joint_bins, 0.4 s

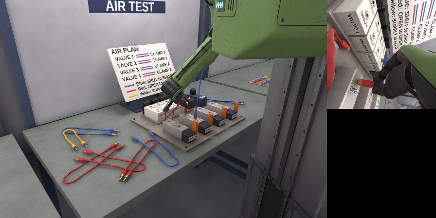R joints -49 52 102 -96 82, 30 -559 961, -72 -26 -64, 30 -95 4, 0, tips 19 38 125, 21 56 126, 6 32 90, -10 39 106. Torso joints 912. Base. Camera 307 394 1361, -16 -91 -39, -98 17 0

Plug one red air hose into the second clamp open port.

132 125 123 128 126 0 128 128 128 128 128 128 128 128 128 128 128 128 128 128 128 128
